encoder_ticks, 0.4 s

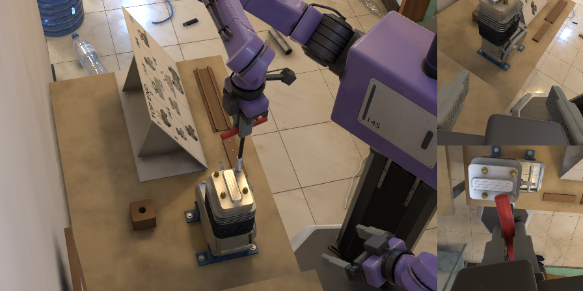R joints 141 69 67 127 76 123 -148, 363 -246 455, 0 0 -100, -31 -95 0, 13. L joints 106 65 70 124 -27 -53 -48, 395 63 365, -10 -80 -59, -99 13 0, 94. Torso joints 825. Base. Camera 1100 268 1592, -47 -37 -80, -66 75 5
3651,2828,2807,3489,2911,3452,365,13,3258,2783,2846,3462,1736,1446,1507,94,825,0,0,2048

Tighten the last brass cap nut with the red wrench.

3642,2837,2817,3495,2901,3461,725,5,3258,2783,2847,3462,1737,1446,1507,94,825,0,0,2048
